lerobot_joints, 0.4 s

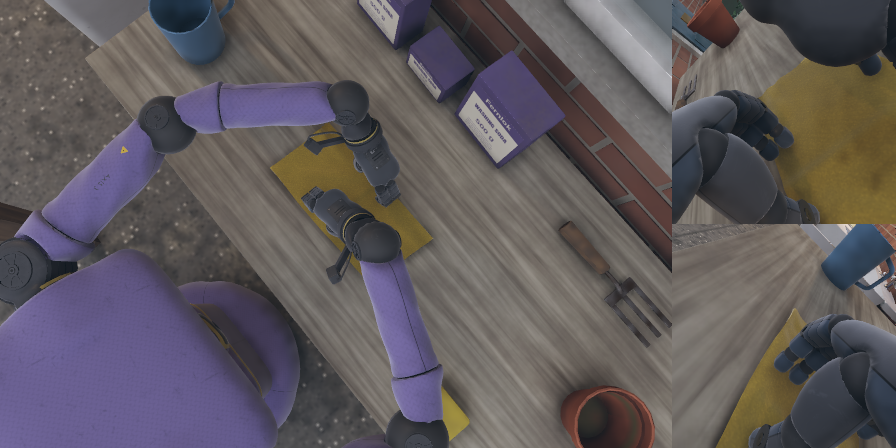R joints 111 17 -91 84 112 -56 -27, 547 39 30, -1 2 -100, 0 100 2, 51, tips 16 7 105, 26 73 106, 7 73 106. L joints 109 14 -89 53 122 -70 -55, 655 40 30, 0 -1 -100, 0 100 -1, 50, tips 17 -7 106, 26 -73 106, 7 -73 106. Torso joints 177. Camera 472 -88 1041, 8 11 -99, 77 -64 -1
{"right_j1.pos": 111.2, "right_j2.pos": 16.7, "right_j3.pos": -91.3, "right_j4.pos": 84.3, "right_j5.pos": 112.4, "right_j6.pos": -56.5, "right_j7.pos": -26.9, "right_grip.pos": 61, "right_thumb_x.pos": 16.2, "right_thumb_y.pos": 7.0, "right_thumb_z.pos": 105.3, "right_index_x.pos": 26.3, "right_index_y.pos": 73.3, "right_index_z.pos": 106.4, "right_middle_x.pos": 7.2, "right_middle_y.pos": 73.3, "right_middle_z.pos": 106.4, "left_j1.pos": 109.1, "left_j2.pos": 13.6, "left_j3.pos": -89.3, "left_j4.pos": 53.2, "left_j5.pos": 122.0, "left_j6.pos": -70.5, "left_j7.pos": -54.6, "left_grip.pos": 61, "left_thumb_x.pos": 16.5, "left_thumb_y.pos": -7.2, "left_thumb_z.pos": 105.6, "left_index_x.pos": 26.3, "left_index_y.pos": -73.2, "left_index_z.pos": 106.3, "left_middle_x.pos": 7.2, "left_middle_y.pos": -73.2, "left_middle_z.pos": 106.3, "t1.pos": 176.7}

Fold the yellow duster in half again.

{"right_j1.pos": 110.9, "right_j2.pos": 16.8, "right_j3.pos": -91.4, "right_j4.pos": 84.6, "right_j5.pos": 112.0, "right_j6.pos": -56.1, "right_j7.pos": -26.9, "right_grip.pos": 62, "right_thumb_x.pos": 16.3, "right_thumb_y.pos": 7.0, "right_thumb_z.pos": 105.3, "right_index_x.pos": 26.3, "right_index_y.pos": 73.1, "right_index_z.pos": 106.4, "right_middle_x.pos": 7.2, "right_middle_y.pos": 73.1, "right_middle_z.pos": 106.4, "left_j1.pos": 108.8, "left_j2.pos": 13.7, "left_j3.pos": -89.2, "left_j4.pos": 53.4, "left_j5.pos": 121.7, "left_j6.pos": -70.1, "left_j7.pos": -54.6, "left_grip.pos": 62, "left_thumb_x.pos": 16.6, "left_thumb_y.pos": -6.9, "left_thumb_z.pos": 105.5, "left_index_x.pos": 26.3, "left_index_y.pos": -73.4, "left_index_z.pos": 106.3, "left_middle_x.pos": 7.2, "left_middle_y.pos": -73.4, "left_middle_z.pos": 106.3, "t1.pos": 176.8}
